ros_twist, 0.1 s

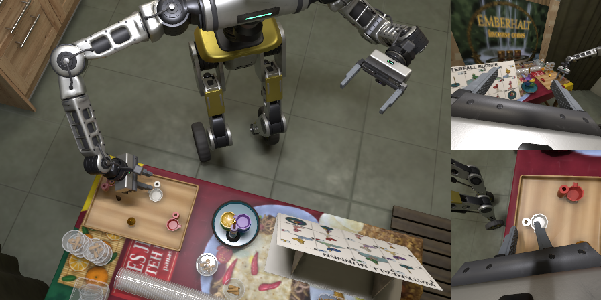R 358 -415 791, 11 52 -85, 98 -20 0, 34. L 398 200 1128, 52 -84 -13, -85 -51 -13, 110. Camera 821 -287 2070, -36 10 -93, 26 97 0

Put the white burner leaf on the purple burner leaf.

right_twist: {linear: {x: 0.008, y: 0.034, z: -0.057}, angular: {x: 0.00, y: 0.00, z: 0.00}}
right_gripper: {position: 0.034}
left_twist: {linear: {x: 0.000, y: 0.000, z: 0.000}, angular: {x: 0.00, y: 0.00, z: 0.00}}
left_gripper: {position: 0.110}
